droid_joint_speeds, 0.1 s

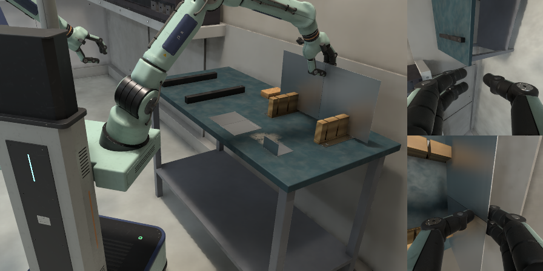R joints 15 22 -53 75 15 46 -42, 495 -847 1034, 42 -41 -81, 58 -57 59, 1, tips 0 -12 175, 15 11 178, -15 11 177. L joints -29 -2 -30 134 37 14 -82, 547 193 1001, 62 -39 -68, -57 37 -73, 30, tips 0 27 177, 15 -25 178, -15 -25 178. Torso joints 404. Camera -994 -728 1451, 86 22 -45, 25 -97 1

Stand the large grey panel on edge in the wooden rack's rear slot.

[-0.02, -0.02, -0.01, 0.01, -0.02, 0.01, 0.01, 0.99, 0.000, -0.015, 0.000, 0.000, 0.010, -0.001, 0.000, 0.011, -0.003, -0.17, 0.13, 0.08, 0.18, 1.08, -0.19, -0.86, 0.80, 0.000, 0.000, 0.000, 0.000, 0.000, 0.000, 0.000, 0.000, 0.000, 0.000]
